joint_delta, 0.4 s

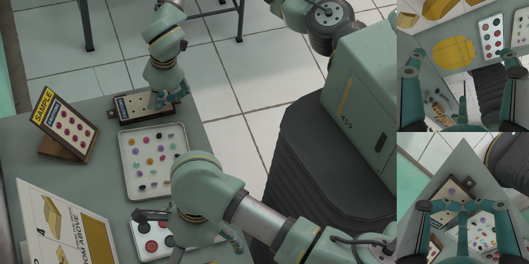R joints 70 78 -73 126 -130 109 99, 355 -382 35, 0 0 -100, -6 100 0, 10, tips 0 -13 132, 11 6 132, -12 7 132. L joints 116 17 -100 80 -102 112 -65, 524 59 241, 0 0 -100, 0 -100 0, 142, tips 0 82 147, 71 -41 147, -71 -41 147. Torso joints 280. Base. Camera 781 456 1331, -29 -46 -84, -88 48 4

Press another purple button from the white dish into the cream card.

R483505497503497474506490t500502498i497498498m504498497 B500500500
